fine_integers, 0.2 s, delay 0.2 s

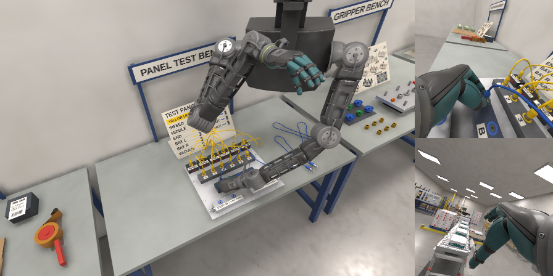R 440 58 738, 47 60 -65, 63 28 72, 96, tips 15 -12 123, 21 106 124, 4 106 125, -13 107 122. L 310 -244 69, -56 -46 -69, -64 77 0, 2, tips 17 -35 124, 16 -57 125, 7 -45 63, -10 -44 56. Base. Camera 1067 -33 1109, -70 -24 -68, -25 97 -9
43965,5806,73798,12974,23962,12437,9600,1497,-1197,12309,2111,10566,12424,396,10619,12530,-1254,10669,12162,30991,-24429,6922,8005,-22195,3458,161,1674,-3460,12368,1605,-5719,12527,683,-4522,6277,-1002,-4374,5589,0,0,0

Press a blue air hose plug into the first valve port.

43901,5861,73768,12981,23962,12441,9600,1493,-1193,12310,2112,10562,12425,394,10616,12531,-1256,10666,12164,30746,-23507,4980,7795,-22328,4030,0,2125,-6822,10677,2290,-2416,10724,680,-4526,6296,-1000,-4371,5598,9,0,1
